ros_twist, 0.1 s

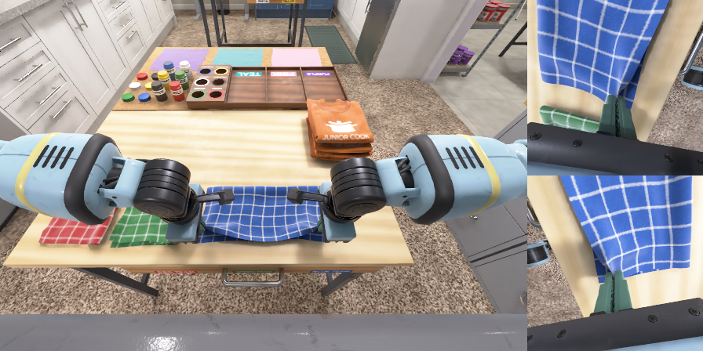R 410 -141 797, 13 0 -99, 99 0 13, 2. L 408 152 795, 14 0 -99, -99 0 -14, 2. Base. Head 0 53. Camera 199 0 1272, 61 0 -80, 0 -100 0

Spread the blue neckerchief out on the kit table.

right_twist: {linear: {x: -0.005, y: 0.001, z: -0.040}, angular: {x: 0.00, y: 0.12, z: 0.00}}
right_gripper: {position: 0.000}
left_twist: {linear: {x: -0.003, y: 0.001, z: -0.038}, angular: {x: 0.00, y: 0.16, z: 0.00}}
left_gripper: {position: 0.005}
cmd_vel: {linear: {x: 0.000, y: 0.000}, angular: {z: 0.00}}
head: {pan: 0.00, tilt: 0.00}
